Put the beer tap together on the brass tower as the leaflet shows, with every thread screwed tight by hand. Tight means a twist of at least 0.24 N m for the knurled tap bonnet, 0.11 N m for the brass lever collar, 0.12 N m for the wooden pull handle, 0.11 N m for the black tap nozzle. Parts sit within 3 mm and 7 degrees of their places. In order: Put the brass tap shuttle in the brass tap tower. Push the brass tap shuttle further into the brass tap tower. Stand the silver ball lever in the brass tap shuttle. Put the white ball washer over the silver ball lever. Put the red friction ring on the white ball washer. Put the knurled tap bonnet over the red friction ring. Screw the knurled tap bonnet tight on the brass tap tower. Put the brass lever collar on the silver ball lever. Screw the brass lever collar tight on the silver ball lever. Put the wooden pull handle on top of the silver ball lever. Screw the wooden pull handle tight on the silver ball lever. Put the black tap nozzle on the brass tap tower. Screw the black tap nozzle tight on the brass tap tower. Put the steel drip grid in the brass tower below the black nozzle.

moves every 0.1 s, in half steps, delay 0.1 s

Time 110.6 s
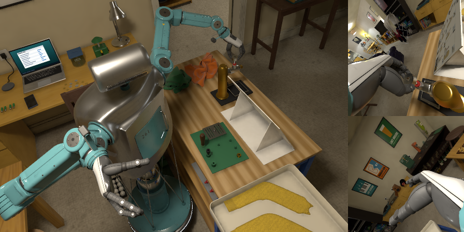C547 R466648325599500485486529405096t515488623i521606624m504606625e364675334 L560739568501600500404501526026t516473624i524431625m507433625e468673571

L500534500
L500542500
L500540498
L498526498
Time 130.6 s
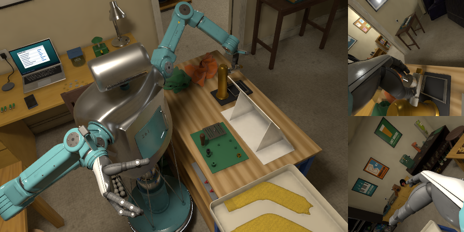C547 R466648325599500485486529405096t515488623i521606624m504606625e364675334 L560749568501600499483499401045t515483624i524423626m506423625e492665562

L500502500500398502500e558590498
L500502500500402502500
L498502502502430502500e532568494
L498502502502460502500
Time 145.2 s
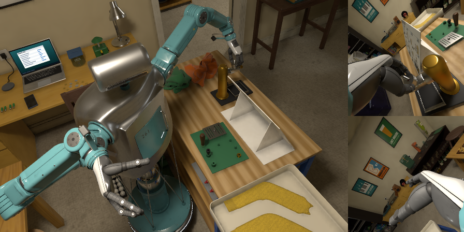C547 R466648325599500485486529405096t515488623i521606624m504606625e364675334 L561749568501600500446500584026t516473624i523431625m505434625e509662550

L498498498500528502500e527520488
L498500498500522500500
Lt493475491i499515496
hold
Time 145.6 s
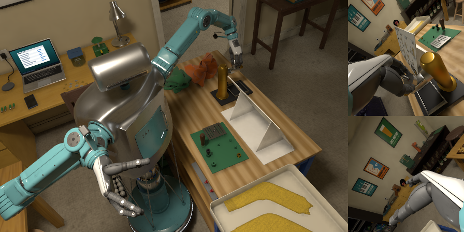C547 R466648325599500485486529405096t515488623i521606624m504606625e364675334 L561749568500600500461500592026t516473624i523431625m505434625e512666549

hold
Lt495476491
L496498498500498502500t496488497i500507499m501504499
L496498498500494500500t501500500i500499500m500499500
L496500498500496500500t500501500
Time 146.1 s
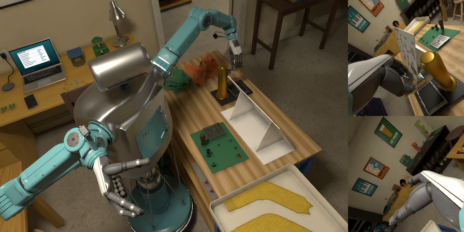C547 R466648325599500485486529405096t515488623i521606624m504606625e364675334 L561749568500600500461500592026t516473624i524430625m505434625e512666549

L498500498t500501500i500498500m500498500
Lt499502500i500498500m500498500
Lt500503500i500497500m500497500
Lt499508500i500494500m501492500
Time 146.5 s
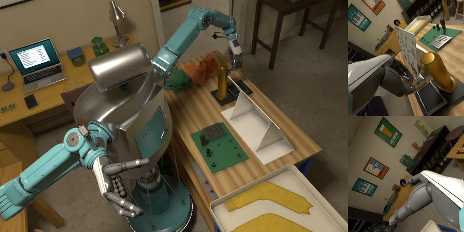C547 R466648325599500485486529405096t515488623i521606624m504606625e364675334 L561749568501600500459500591031t516476624i524428626m505431625e512665549

Lt499507500i500496500m501491500
Lt499505500i500498500m501494500
L500492500m501499500
L500470500
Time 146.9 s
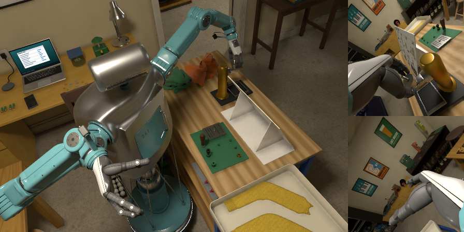C547 R466648325599500485486529405096t515488623i521606624m504606625e364675334 L560749568500600500459500591045t515483624i524423626m506423625e512665549

L498444498498500498500m500501500
L493420489494502496500
L483410479493504491500
L471420464489504489500
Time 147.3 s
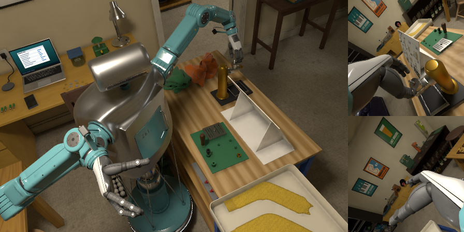C547 R466648325599500485486529405096t515488623i521606624m504606625e364675334 L560739567502600498460503591045t515483624i524423626m506424625e510659547

L460438445487504487500e458434473
L451458426485506485500e450434470
L446472412483508485500e444440476
L447488402481508485500e443452484
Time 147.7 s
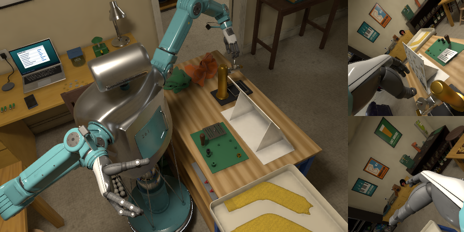C547 R466648325599500485486529405096t515488623i521606624m504606625e364675334 L552725556512599490463514592045t515483624i524423626m506424625e500644541

L453502398479508482500e444468498
L463512395479508482500e434488525
L470518392479510484500e430508547
L476522392479510484500e438528560
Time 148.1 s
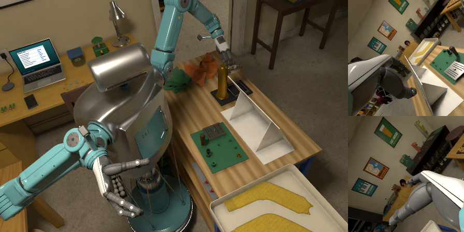C547 R466648324599500485486529405096t515488623i521606624m504606625e364675334 L543724534524594475471531591045t515483624i524423626m506424625e487637541

L482524390479508482500e458540559
L488526391479508484500e473556564
L490528391481508487500e489568563
L492530391483506487500
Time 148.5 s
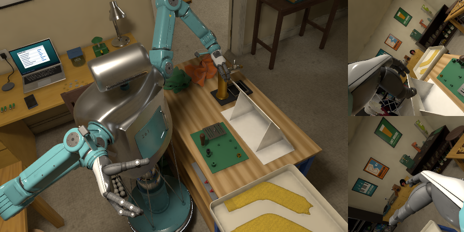C547 R466648325599500485486529405096t515488623i521606624m504606625e364675334 L539729510532586460481547586045t515483624i524423626m506424625e477645554

L494532393483504489500e520594558
L498538396486502495500e526618558
L503548404489496509500e537630547
L512566423496484534500e548620528
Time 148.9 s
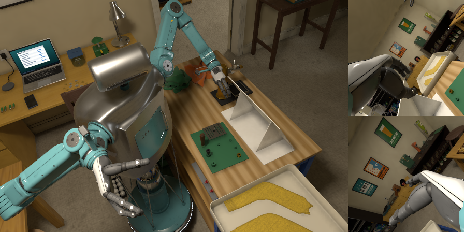C547 R466648325599500485486529405096t515488623i521606624m504606625e364675334 L538736487537578450488558581045t515483624i524423626m506424625e480665567

L518578443504476552500e554608508
L517574463508472557500
L514564475508472551500
L510558479509474547500e537560489
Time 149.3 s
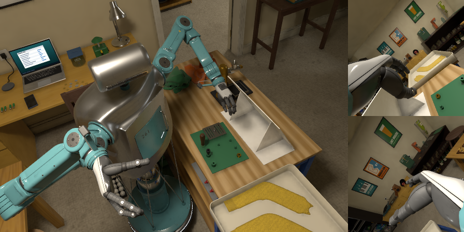C547 R466648325599500485486529405096t515488623i521606624m504606625e364675334 L541750473519587454459549577045t515483624i524423626m506424625e491688570

Re498500500 L510558477509470545500e548542479
L512560473511462543500
L514556469511456541500
L517554465516448533500
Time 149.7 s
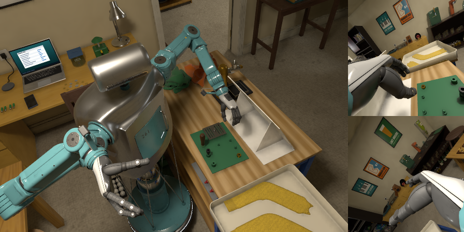C547 R466648325599500485486529405096t515488623i521606624m504606625e364675334 L542763468497592462430526567045t515483624i524423626m506424625e501698565

L519550459518436523500
L524544450519428515500e604518399
L526544444521418510500
L524546440525412510500
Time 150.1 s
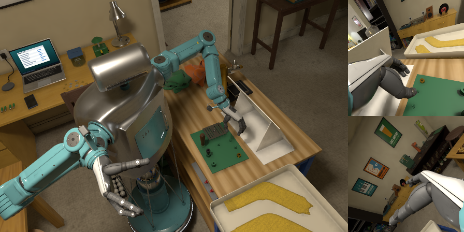C547 R466648325599500485486529405096t515488623i521606624m504606625e364675334 L546774460494595471405504531045t515483624i524423626m506424625e520700549

L522546441525414508500e579534319
L520546449526420506500e550532331
L510544467524428506500
L501544482520436507500
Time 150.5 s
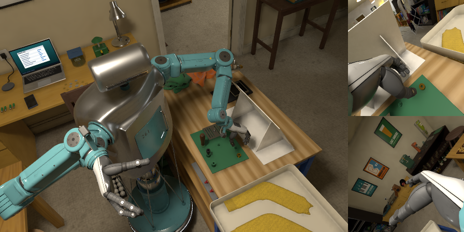C547 R466648324599500485485529405096t515488623i521606624m504606625e364674334 L552784449502599487404498471045t515483624i524423626m506424625e537707515

L499536492516450507500
L498526496512466505500
L498514498506484502500
L498506500
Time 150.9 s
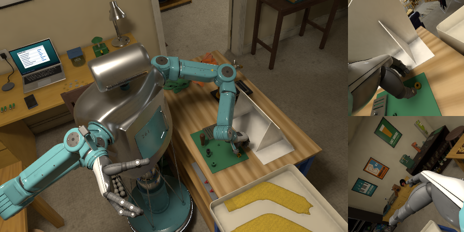C547 R466648325599500485486529405096t515488623i521606624m504606625e364675334 L552791447501600499422500438045t515483624i524423626m506424625e537715498

hold
hold
hold
hold
hold
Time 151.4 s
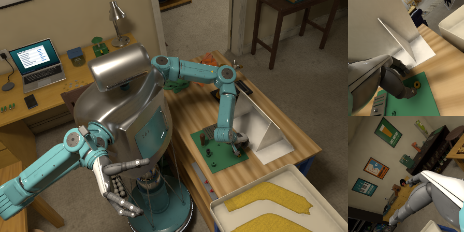C547 R466648325599500485486529405096t515488623i521606624m504606625e364675334 L552792447500600500423500436045t515483624i524423626m506424625e537715497

L502500500
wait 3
Lt500501500i500498500m500501500
Lt500507501i498491501m499512495
Lt500518501i496481501m499528476
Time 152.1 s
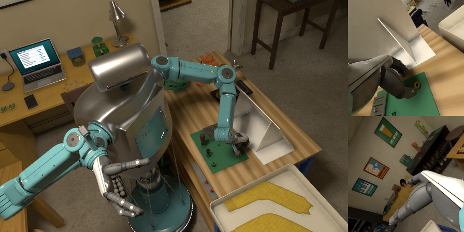C547 R466648325599500485486529405096t515488623i521606624m504606625e364675334 L552792447500600500423500436045t515484624i524422626m506424625e537715497

Lt500522500i493476499m500529461
Lt500522498i494484498m499519458
Li496489497m500505474
Li497496498m501503491
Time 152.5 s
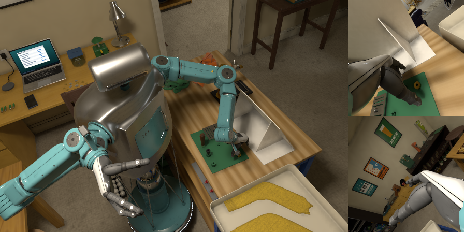C547 R466648325599500485486529405096t515488623i521606624m504606625e364675334 L552792447500600500423500436066t515508624i517399625m505455582e537715497

Lm501501495
Li499497499
Li500501500
L500504498t500494501i500506500
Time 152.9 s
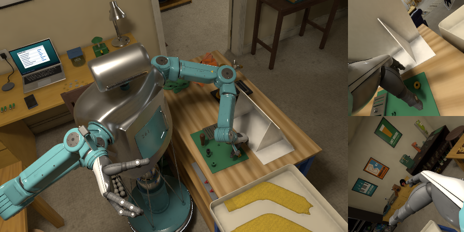C547 R466648325599500485486529405096t515488623i521606624m504606625e364675334 L552792447500600500423500436070t515512623i515397625m506456575e537715497

L500510498t500489501i500512501
L500514500t500487501i500513495
L500516500t500489498i500512490
L498518500t500489492i501512483
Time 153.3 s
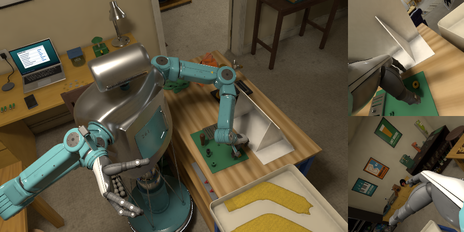C547 R466648325599500485486529405096t515488623i521606624m504606625e364675334 L552794447500600500423500436051t515500624i515412623m506456574e537716497

L498520500t500487484i501511486
L498522500t501490484i501510492
L500522500t501490489i501509498
L500522500t501490495i500505500
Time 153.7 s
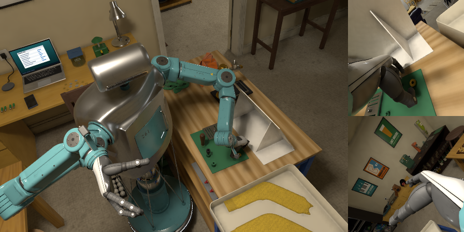C547 R466648325599500485486529405096t515488623i521606624m504606625e364675334 L552799447500600500423500436029t516485609i516426608m506456574e536718496

L498522500t500498500i500501500
L498526498t500496499i501506498m500500498
L500532498t500500499i500501500m499500500
L500528500t500497499m500500501
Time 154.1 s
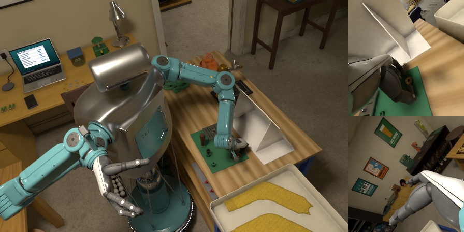C547 R466648325599500485486529405096t515488623i521606624m504606625e364675334 L552804447500600500423500436020t516479607i517432607m506456573e535721494

L500516500t500499500i500499501m500500501
L500506500t501495499i501505498m500500498
Lt501498500i500499500m500500499
Lt500499500i499499500m500500501
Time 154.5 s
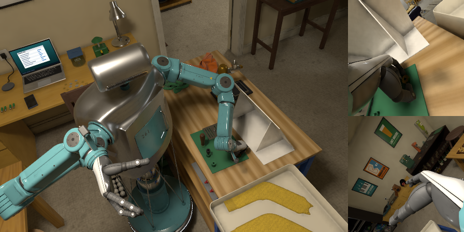C547 R466648325599500485486529405096t515488623i521606624m504606625e364675334 L552807447500600500423500436016t517476606i518433607m506456573e534723493

Li499497501
Lm500500501
L500500500500498500500t500497500i500503500
Lt501496500i501504500
L500502500t501496500i501505500
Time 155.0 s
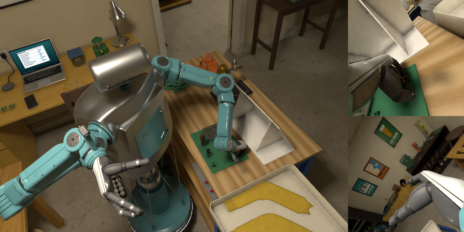C547 R466648325599500485486529405096t515488623i521606624m504606625e364675334 L552807447500600500423500436016t517475606i517431607m506457574e534723493

Lt501497500i501504500
Lt500498500i500504500
Lt500498500i500504500
Lt500501500i499500500
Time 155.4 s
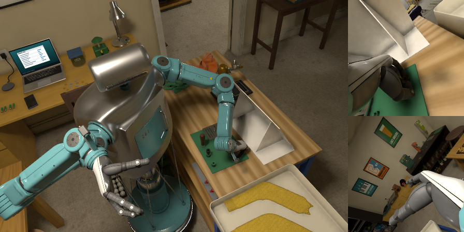C547 R466648325599500485486529405096t515488623i521606624m504606625e364675334 L552807447500600500423500436009t518471606i518437607m506457574e534723493

Lt500500499i500501499m500500499
Lt500498499i500503499m500500497
Lt500497499
Lt500497499m500500497
L500500500t500497499i500504499m500500497
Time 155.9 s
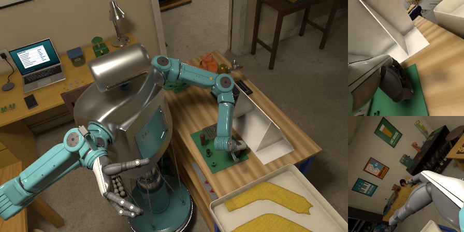C547 R466648325599500485486529405096t515488623i521606624m504606625e364675334 L552807447500600500423500436008t518470606i518437607m506457572e534723493

L500496500m500500497
L500492500i501504499m500500497
L502484500m500500497
L502480500i501505498m500500497
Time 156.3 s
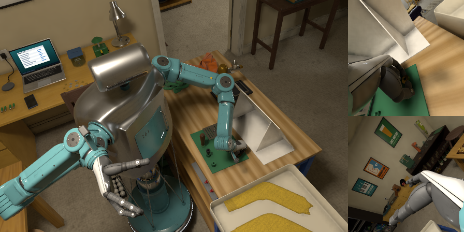C547 R466648325599500485486529405096t515488623i521606624m504606625e364675334 L552806447500600500423500436008t518470606i518437608m506457568e534723493

L500478500m500500497
L500478500m500500497
L500484500t500497498m500499498
L500494500
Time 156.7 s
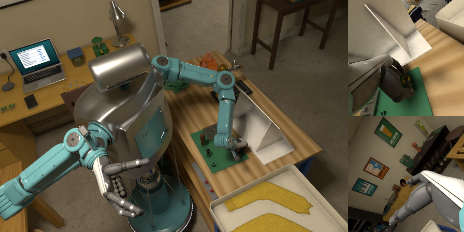C547 R466648325599500485486529405096t515488623i521606624m504606625e364675334 L552802447500600500423500436008t518470606i518437608m506456564e535720494

hold
hold
L500476502494494500500
L500450504488482499500
L501432516470460498500
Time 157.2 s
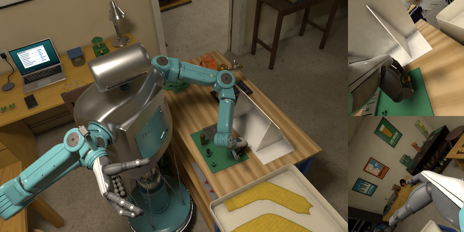C547 R466648325599500485486529405096t515488623i521606624m504606625e364675334 L552800447500600498424499434008t518470606i518437608m506456564e536719496

L500426528454442499500m500499499
L503416544446430502500
L504410554445426506500
L504406558447428508500
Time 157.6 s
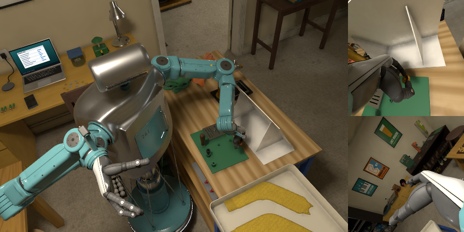C547 R466648325599500485486529405096t515488623i521606624m504606625e364675334 L552783452507595471454477414009t518470606i518437608m506455563e536713513

L504406560451430510500
L503408564455434513500
L503412570459440513500
L505416575463446511500
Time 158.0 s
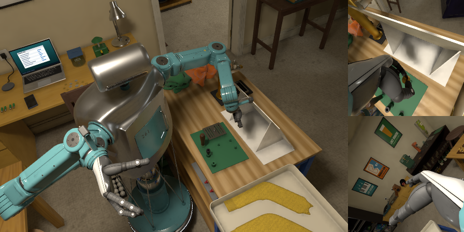C547 R466648325599500485486529405096t515488623i521606624m504606625e364675334 L554763464524580446502444417009t518470606i518437608m506455563e529705537

L504420579467448512500
L506426585471452510500
L506434589475456508500
L507438593479460509500
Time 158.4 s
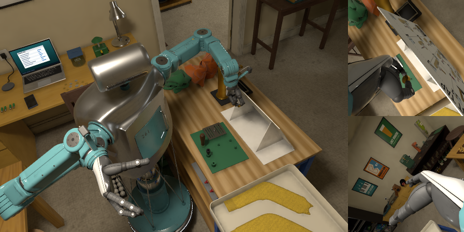C547 R466648325599500485486529405096t515488623i521606624m504606625e364675334 L555745480541568439535427441009t518470606i518437608m506455563e513697556

L507442595481462509500
L507448597487466509500
L507450599493468510500e440494530
L509454601497470510500e452500521
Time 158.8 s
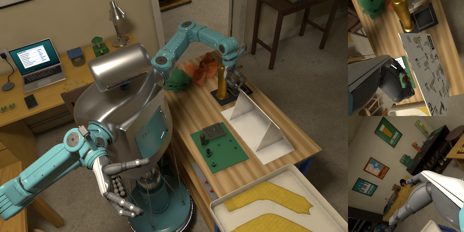C547 R466648325599500485486529405096t515488623i521606624m504606625e364675334 L557733501554563444553423464009t518470606i518437608m506455563e496691567

L509458603503474510500e469500512
L508464605509478515500
L508470605513480517500
L510482607519484521500
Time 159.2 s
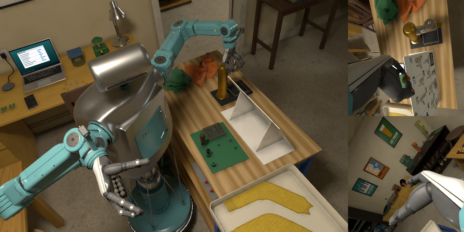C547 R466648325599500485486529405096t515488623i521606624m504606625e364675334 L558724523558568456565428475009t518470606i518437608m506455563e489691571

L510492605522488526500
L510508587524492528500
L509520571522496526500e531490486
L508524561522498526500e531480484
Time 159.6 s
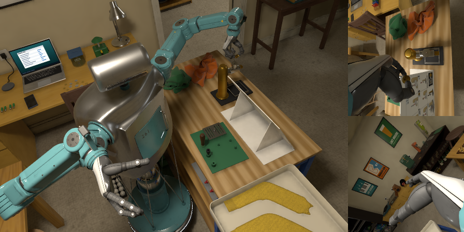C547 R466648325599500485486529405096t515488623i521606624m504606625e364675334 L560722545548582471579444473009t518470606i518437608m506455563e492690569

L504522550520500526500e525470484
L503522536516502523500e523472484
L504520526515504521500e525474482
L504518524513506519500e530474480
